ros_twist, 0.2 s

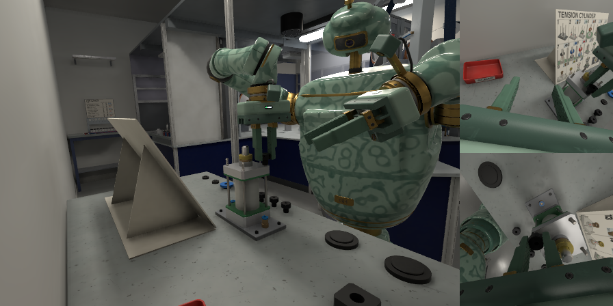R 472 -47 1017, 1 2 -100, 93 -38 0, 22. L 537 118 1070, 61 -67 -43, -74 -68 0, 56. Base. Camera 893 317 1125, -64 -74 -18, -75 66 -5

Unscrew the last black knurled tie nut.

right_twist: {linear: {x: 0.000, y: 0.000, z: 0.000}, angular: {x: -0.02, y: -0.01, z: 2.17}}
right_gripper: {position: 0.000}
left_twist: {linear: {x: 0.000, y: 0.000, z: 0.000}, angular: {x: 0.00, y: 0.00, z: 0.00}}
left_gripper: {position: 0.056}
cmd_vel: {linear: {x: 0.000, y: 0.000}, angular: {z: 0.00}}
